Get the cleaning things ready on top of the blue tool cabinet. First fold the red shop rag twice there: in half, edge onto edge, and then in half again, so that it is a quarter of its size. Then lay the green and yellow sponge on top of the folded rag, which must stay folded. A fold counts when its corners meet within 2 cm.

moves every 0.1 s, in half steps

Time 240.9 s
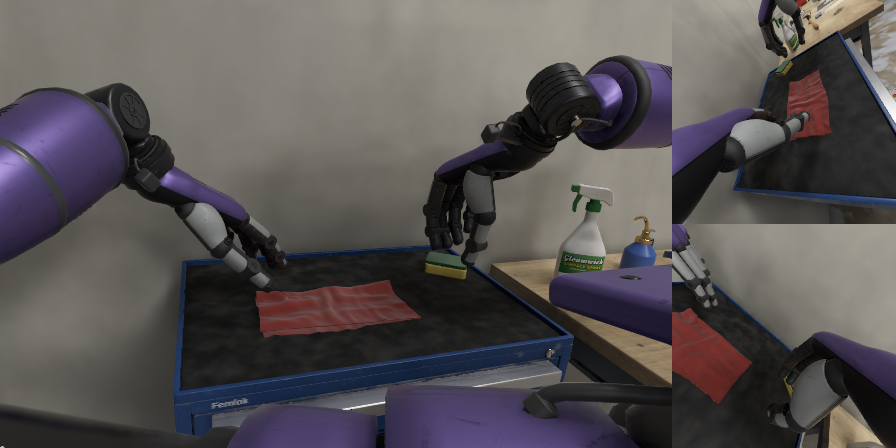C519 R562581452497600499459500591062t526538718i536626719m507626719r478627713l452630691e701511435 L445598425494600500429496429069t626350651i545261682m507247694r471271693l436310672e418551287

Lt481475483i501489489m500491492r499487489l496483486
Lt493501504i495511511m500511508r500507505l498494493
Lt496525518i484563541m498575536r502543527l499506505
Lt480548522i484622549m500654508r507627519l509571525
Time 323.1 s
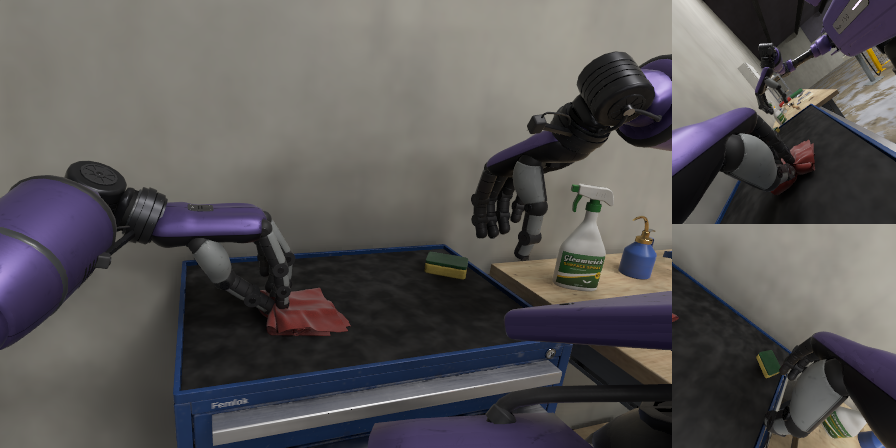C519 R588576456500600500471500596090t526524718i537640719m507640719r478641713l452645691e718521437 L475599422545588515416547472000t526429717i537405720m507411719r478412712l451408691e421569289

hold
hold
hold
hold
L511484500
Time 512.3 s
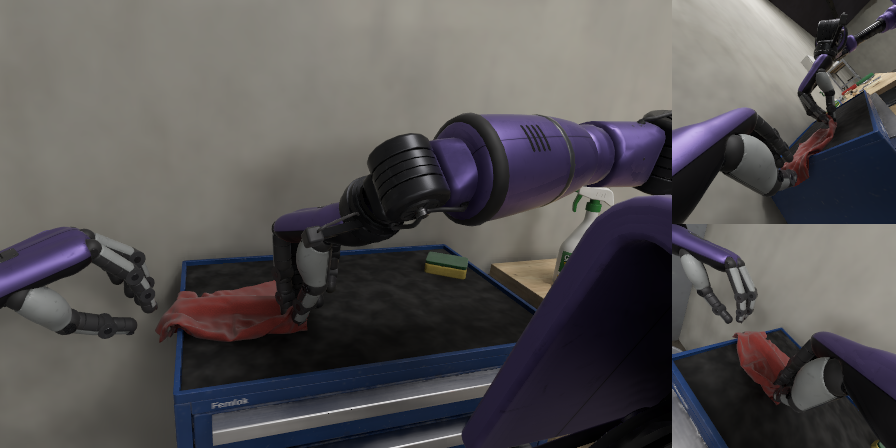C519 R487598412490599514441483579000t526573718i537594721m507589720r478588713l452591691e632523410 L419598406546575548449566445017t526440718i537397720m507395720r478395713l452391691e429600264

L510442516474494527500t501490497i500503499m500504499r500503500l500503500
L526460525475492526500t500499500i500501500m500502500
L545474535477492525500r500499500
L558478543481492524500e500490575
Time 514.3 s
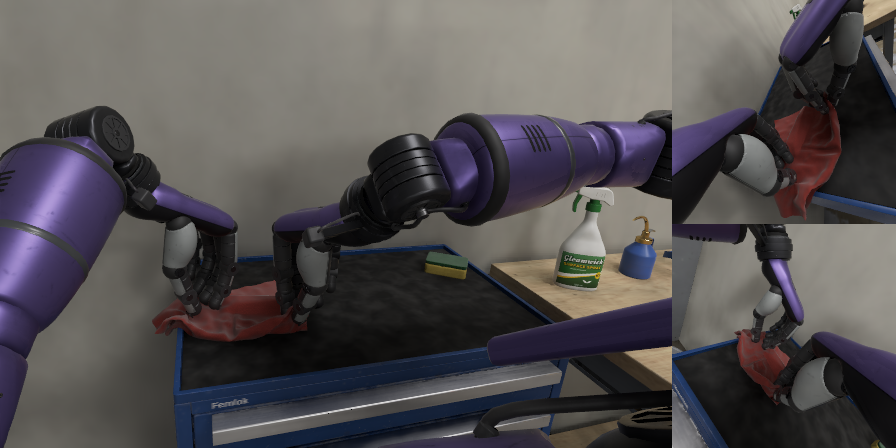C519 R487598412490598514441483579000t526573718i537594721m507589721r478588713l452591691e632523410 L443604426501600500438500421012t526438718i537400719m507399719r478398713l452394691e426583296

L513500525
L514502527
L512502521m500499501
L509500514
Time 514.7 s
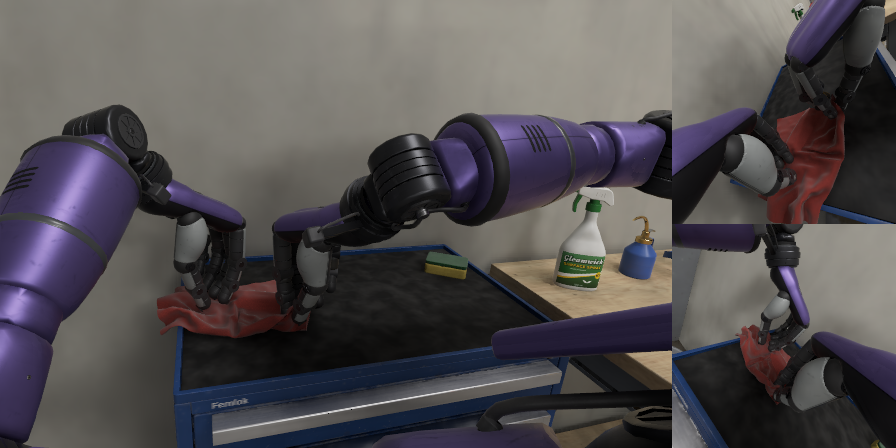C519 R487598412489598514441483579000t526573718i537594721m507589721r478588713l452591691e632523410 L446604431501600499438500421012t526438718i537400719m507399719r478398713l452394691e428583302

L505500507i500497500m500498501
Li500497500
hold
hold
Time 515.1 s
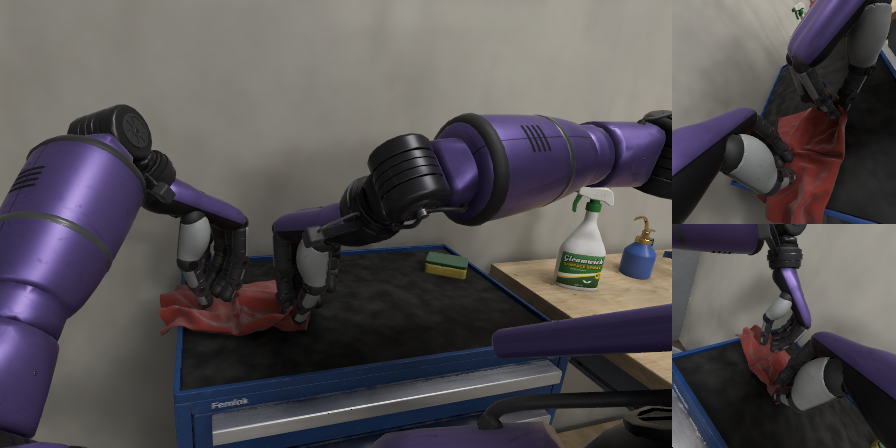C519 R487598412490599514441483579000t526573718i537594721m507589721r478588713l452591691e632523410 L446603433500600500438500421014t526438718i537398719m507398719r478398713l452394691e429584303

hold
hold
Li500500501
Lm499499501
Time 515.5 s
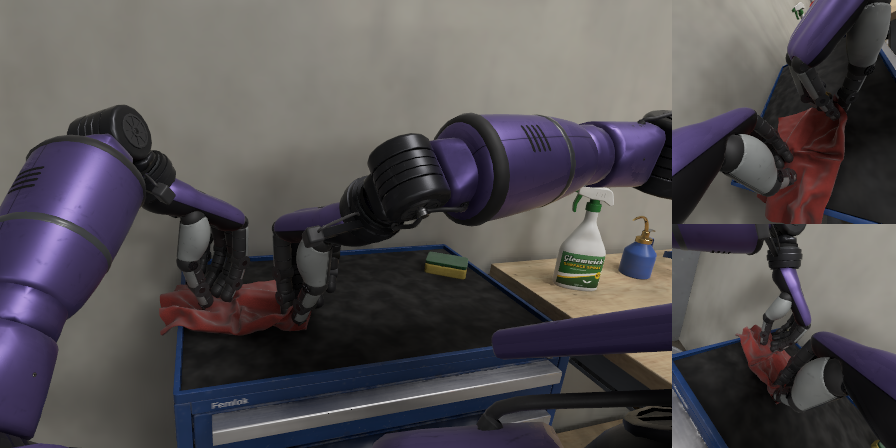C519 R487598412490599514441483579000t526573718i537594721m507589721r478588713l452591691e632523410 L446603433500600500438500421014t526438718i537398719m507398719r478398713l452394691e429584303

hold
hold
hold
hold
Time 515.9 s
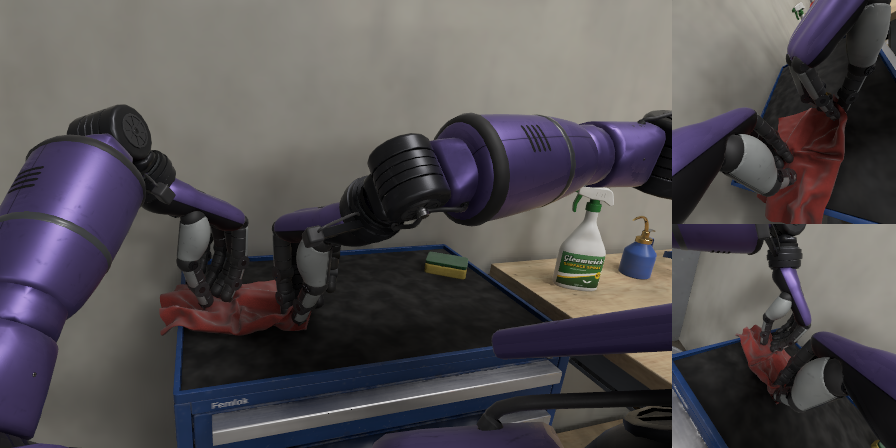C519 R487598412490598514441483579000t526573718i537594721m507589721r478588713l452591691e632523410 L446603433500600500438500421013t526438718i537398720m506398720r478398713l452394691e429584303

Li501500500m501500500
hold
hold
L501502497
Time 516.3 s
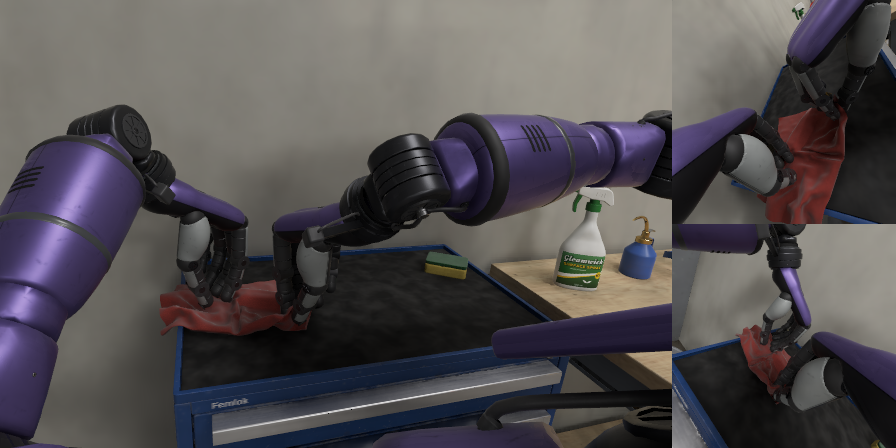C519 R487598412490599514441483579000t526573718i537594721m507589721r478588713l452591691e632523410 L446603433500600500438500421013t526438718i537399720m507398719r478398713l452394691e429584303

hold
hold
Li499499500
hold
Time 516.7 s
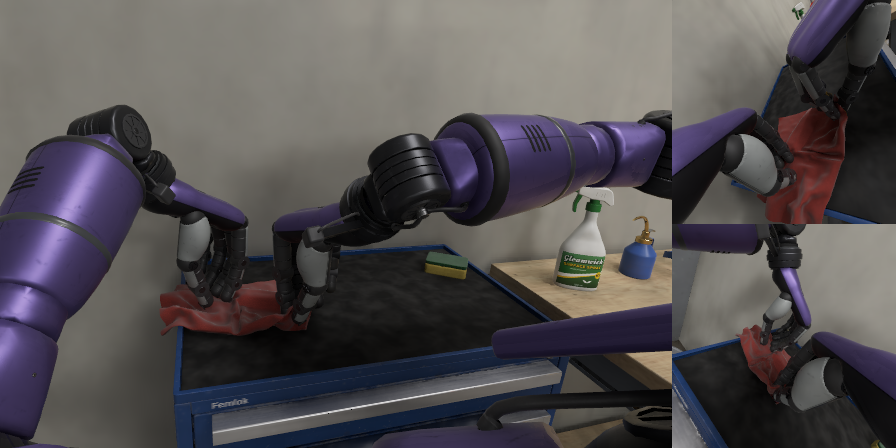C519 R487598412490599514441483579000t526573718i537594721m507589721r478588713l452591691e632523410 L446603433500600500438500421013t526438718i537399720m507398719r478398713l452394691e429584303

hold
Li500499500
hold
hold
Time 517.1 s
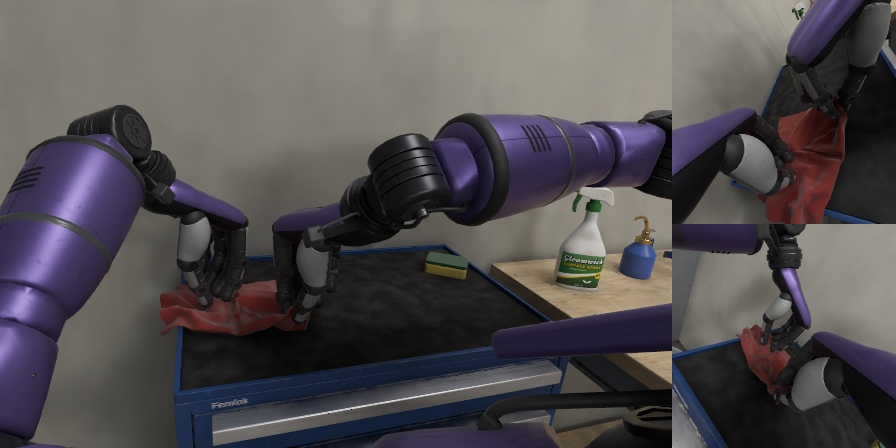C519 R487598412490598514441483579000t526573718i537594721m507589721r478588713l452591691e632523410 L446603433500600500438500421013t526438718i537398719m507398719r478398713l452394691e429584303

Lm499500500
hold
hold
hold
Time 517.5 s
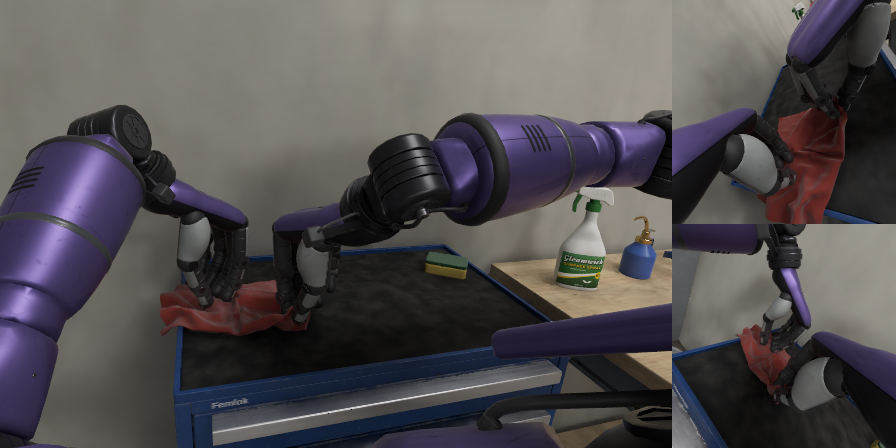C519 R487598412490598514441483579000t526573718i537594721m507589721r478588713l452591691e632523410 L446603433500600500438500421013t526438718i537398719m506398719r478398713l452394691e429584303

hold
hold
Lm501499500
hold
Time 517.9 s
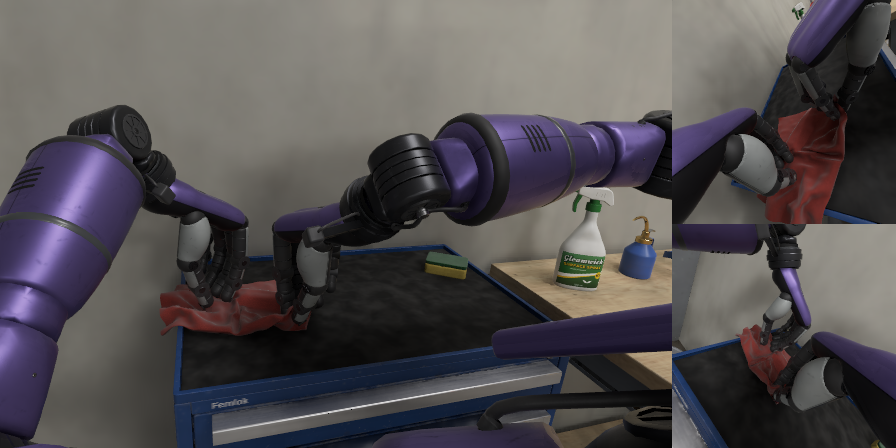C519 R487598412490598514441483579000t526573718i537594721m507589721r478588713l452591691e632523410 L446603433500600500438500421013t526438718i537398719m507398719r478398713l452394691e429584303

hold
hold
hold
Li501500500
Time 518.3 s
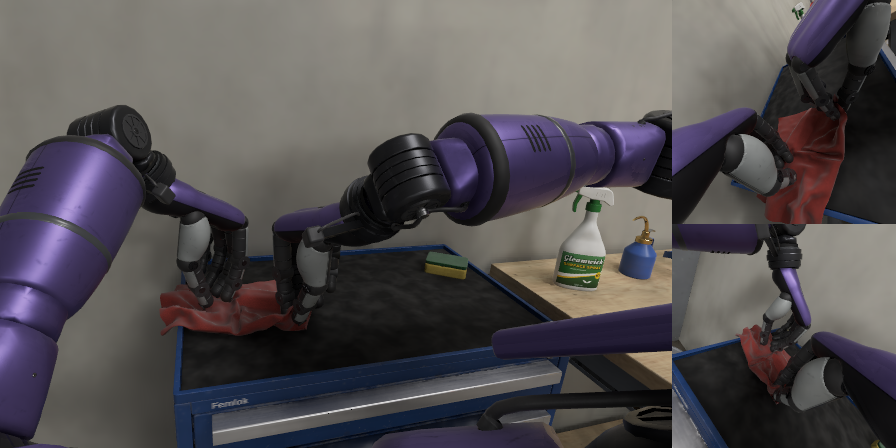C519 R487598412490598514441483579000t526573718i537594721m507589721r478588713l452591691e632523410 L446603433500600500438500421013t526438718i537398719m507398719r478398713l452394691e429584303

hold
hold
L501492497t500504500i500496500m500496501r500496500l500496500
L501482496502500499500t500512500i500486500m500486501r500488500l500489500
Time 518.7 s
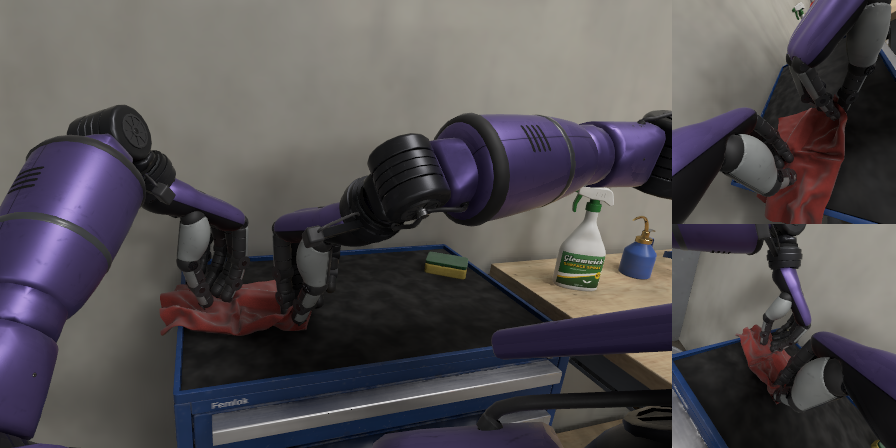C519 R487598412490599514441483579000t526573718i537594721m507589721r478588713l452591691e632523410 L446603433500600500438500421013t526438718i537399719m507398719r478398713l452394691e429584303

L497462492504500499500t500520500i499481500m500478500r500488499l501487500
L493444488507500495500t500525500i499476500m500479499r500482500l501483500
L484440478511502490500t500524500i499478500m500483499r500476500l501480500
L472452470516502486500t500516500i500484500m500486500r500479500l499480500
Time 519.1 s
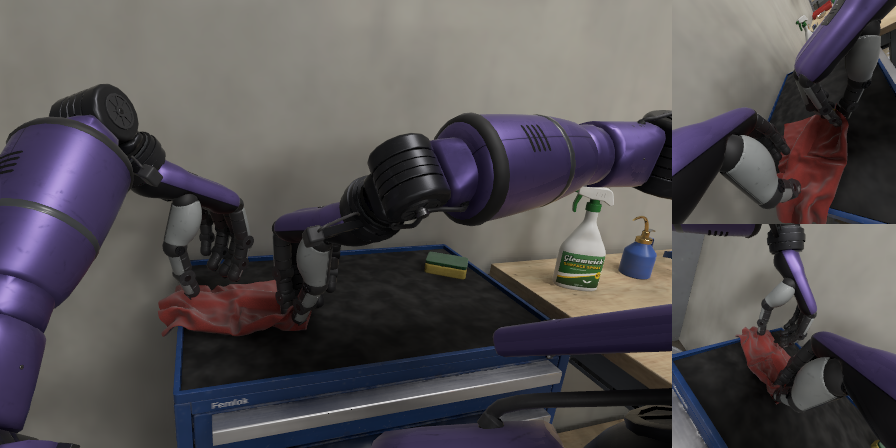C519 R487598412490599514441483579000t526573718i537594721m507589721r478588713l452591691e632523410 L445593431504600505438507422067t526465718i536371719m507372719r478375713l453372692e427582301

L459466464518502485500r500487500l499486499
L453472460517502483500
L453480458515502484500
L455488457513502484500
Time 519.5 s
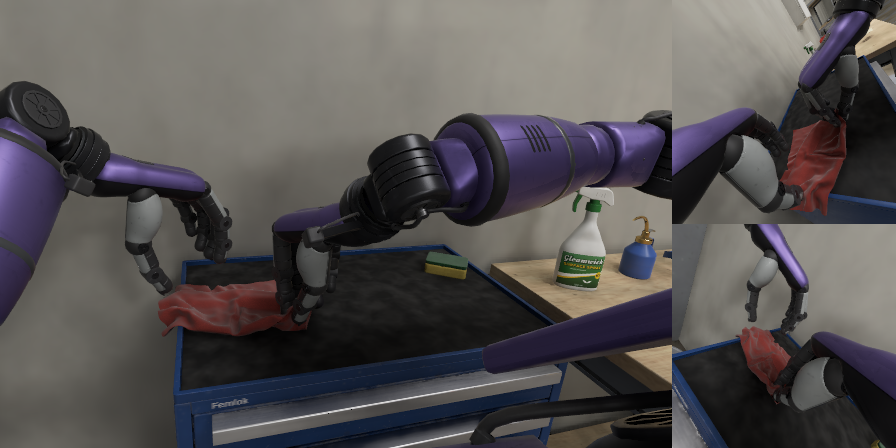C519 R487598412490598514441483579000t526573718i537594721m507589721r478588713l452591691e632523410 L436586424515597520438525426084t526473718i537363719m507363719r478362713l452358691e425584288

L455500459513502484500
L456508461513504484500e505520483
L458514460512504485500
L459520457511504483500
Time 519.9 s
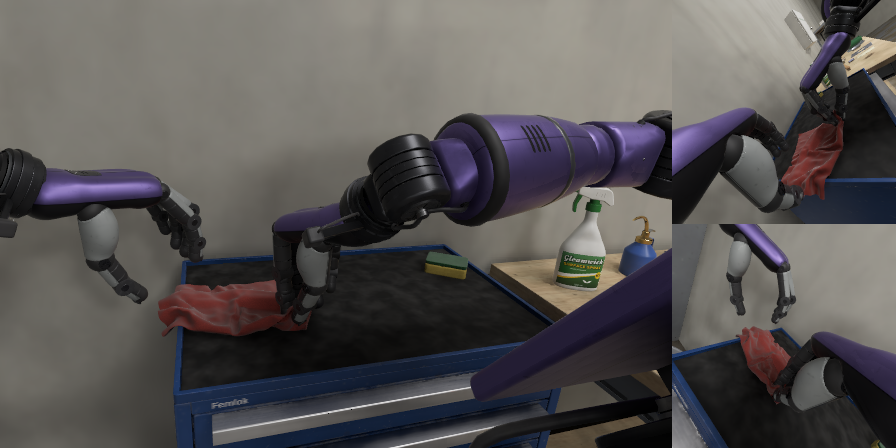C519 R487598412489598514441483579000t526573718i537594721m507589721r478588713l452591691e632523410 L429585418525591532440540431084t526473718i537363719m507363719r478362713l452358691e425589276

L459524457511504483500
L460530459512504485500
L465532464512504485500
L473534467510506486500
